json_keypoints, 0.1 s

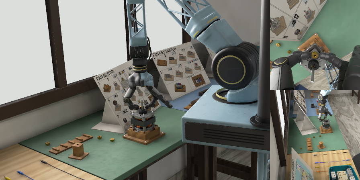R 549 -306 920, 0 0 -100, -85 -53 0, 26, tips 0 -26 158, 30 123 158, 0 23 160, -30 125 157. Base. Camera -184 1257 1524, 42 -86 -29, -90 -42 -6
{"arm": {"points": [549.2, -306.1, 1039.9, 568.7, -293.7, 919.9, 530.0, -318.2, 919.8], "thumb": [0.0, -25.8, 158.0], "index": [30.3, 123.3, 158.3], "middle": [0.0, 23.3, 160.4], "ring": [-30.3, 124.7, 157.0]}, "base": [0.0, 0.0, 0.000]}

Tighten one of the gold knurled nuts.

{"arm": {"points": [549.5, -305.4, 1040.1, 563.1, -286.5, 920.2, 536.0, -323.8, 920.1], "thumb": [0.0, -25.5, 157.9], "index": [30.3, 125.8, 156.5], "middle": [0.0, 23.4, 160.3], "ring": [-30.3, 124.7, 157.5]}, "base": [0.2, 0.0, 0.000]}
